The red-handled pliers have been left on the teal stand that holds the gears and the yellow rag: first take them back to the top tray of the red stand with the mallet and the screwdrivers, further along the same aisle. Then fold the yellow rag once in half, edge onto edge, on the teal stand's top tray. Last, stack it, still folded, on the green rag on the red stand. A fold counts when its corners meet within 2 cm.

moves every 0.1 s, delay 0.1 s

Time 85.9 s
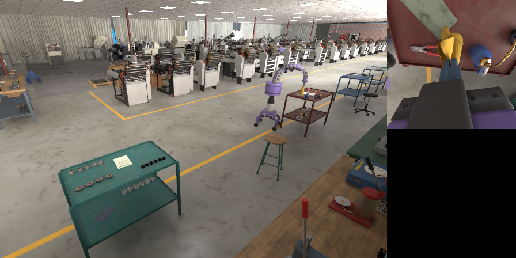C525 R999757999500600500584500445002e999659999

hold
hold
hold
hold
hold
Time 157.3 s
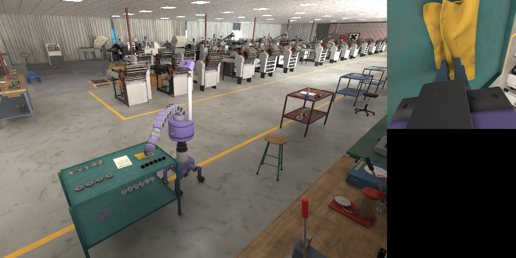C525 R367808732460579548450438560015e411716739

R508484492
R507479491499496498500
R504479493499491496503
R499480499499484492500
R496483504499477488503
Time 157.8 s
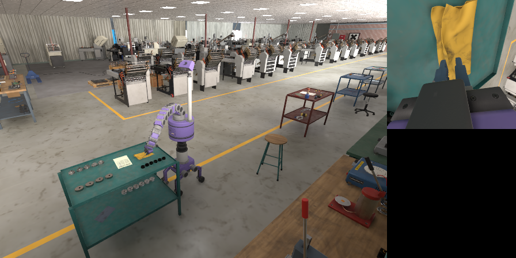C525 R369800727459581543442441556018e413709739

R492483506498474487500
R492482506498474487500
R493482506499474487500
R494483506499473487505
R494483505498473487500
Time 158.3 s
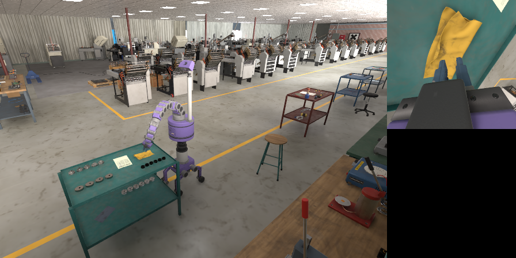C525 R366791730464591522411459520025e409689748

R495483507499474486500
R495482506499473486500
R495483507499473487505
R495483506498473487500
R495482506499473487500
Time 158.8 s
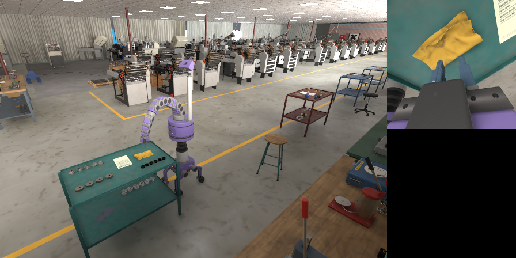C525 R363783733480598505405483473031e398676760

R495484507499475488500
R496486506499477489503
R498489506500483492500
R498492504499489495500
R500495503500494497500
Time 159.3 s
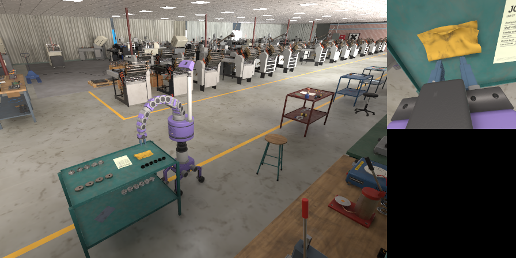C525 R360776736498600500421499438034e387671770

hold
hold
R500499501
R499499501500499500500
R498503498500494500500
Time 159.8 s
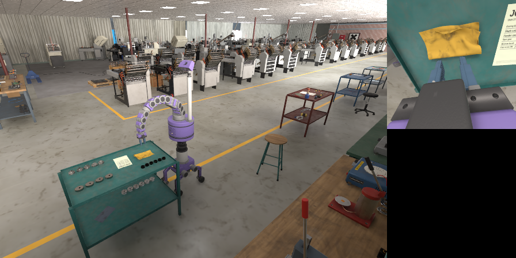C525 R360776736500600500424500436034e386671771

R497507495500488500496
R494512492500480500500
R492515489500474500496
R490516488499472501500
R492518488500471501497
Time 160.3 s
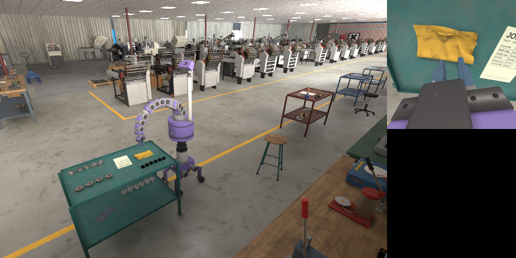C525 R357782731501600501449501414026e385678766

R491517488500470500500
R491517487500470500497
R491518488499470501500
R490516487499470501500
R492517490500471500500
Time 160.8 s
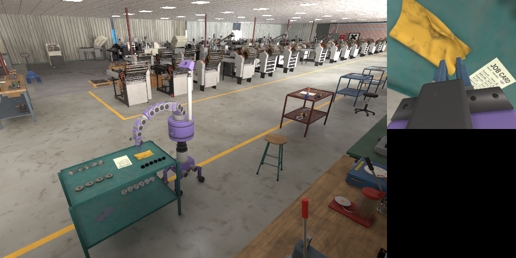C525 R352792724500600501502501400020e384690759

R492517490499473500496
R495517493499478501500
R496516496499485501500
R497516496499492500500
R497519498
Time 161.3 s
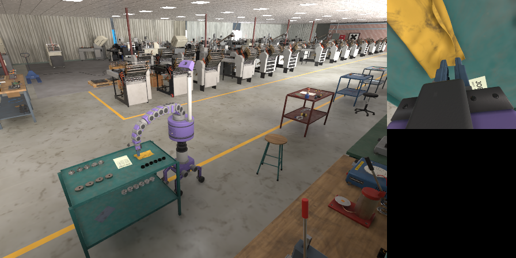C525 R349802719499600502540502408016e382702755

R499519500
R500514501
R500506501
hold
hold
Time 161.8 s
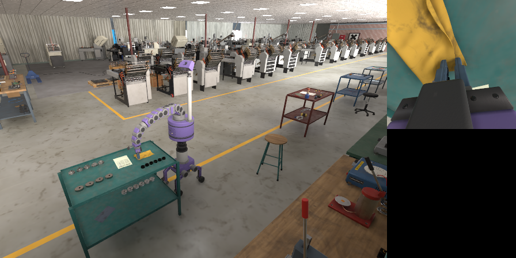C525 R349810719500600501541501409016e381711754

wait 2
R500499501
R501501502
R501502502501500501500
R501501502
R501501501
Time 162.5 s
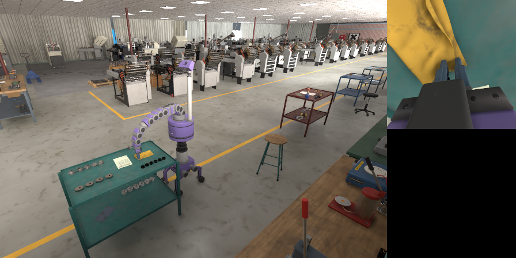C525 R349810719499600502541502409016e381711754

hold
R501501502500500499492
R500501502500500499492
R500501502500500500494
R500501503
